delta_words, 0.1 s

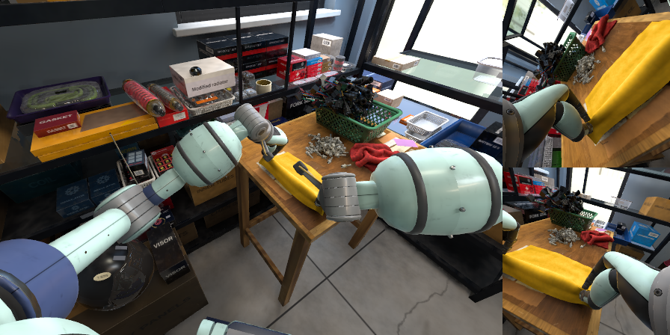R 179 438 344, -19 94 29, 81 -2 59, 0, tips 16 39 122, 16 55 123, 7 45 63, -10 42 56. L 56 438 527, -19 94 28, -82 1 -57, 0, tips 15 -38 123, 17 -54 124, 7 -45 62, -10 -43 56. Camera 1205, 0 68 73, 100 0 0

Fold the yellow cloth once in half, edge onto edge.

R right 18 up 26 away 13 tipaway 1 tipright 1t503525489i505477489m500500500r500501499 L right 20 up 27 away 14 tipaway 1 tipright 1t504473488i505524488m500501501r500500500
